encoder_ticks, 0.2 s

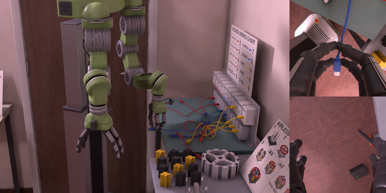R joints 63 4 81 32 110 160 43, 297 -618 265, 0 0 -100, 100 7 0, 126, tips 18 -74 147, 18 74 147, -18 74 147, -18 -74 147. L joints -45 -27 52 85 57 -144 -120, 312 -34 93, -1 0 -100, 75 -66 -1, 0, tips 18 2 147, 18 -6 148, -18 -13 147, -18 12 147. Torso joints 813. Base. Camera 848 -1629 918, -33 87 -37, 93 36 1
2762,2094,2966,2414,3297,3864,2537,126,18,-74,147,18,74,147,-18,74,147,-18,-74,147,1539,1744,2640,3015,2694,415,686,0,18,2,147,18,-6,148,-18,-13,147,-18,12,147,813,0,0,2048

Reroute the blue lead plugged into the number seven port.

2762,2094,2966,2413,3297,3864,2537,126,18,-74,147,18,74,147,-18,74,147,-18,-74,147,1539,1744,2640,3016,2695,415,686,0,19,-28,126,18,38,112,-18,31,115,-18,-32,115,813,0,0,2048
